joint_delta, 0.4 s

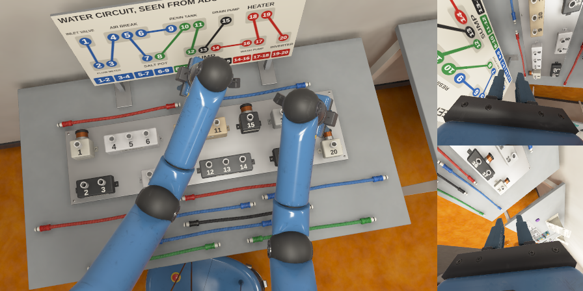R joints -14 49 70 -30 -109 94, 709 -167 425, 23 -42 -88, 97 2 25, 28. L joints -9 50 69 -28 -110 90, 707 215 424, 16 42 -89, -98 -2 -18, 26. Torso joints 845. Base. Camera 375 26 1361, 20 6 -98, 29 -96 0

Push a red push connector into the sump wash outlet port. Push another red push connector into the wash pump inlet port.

R502497508500498497500 L498498507498496499500 B516579633
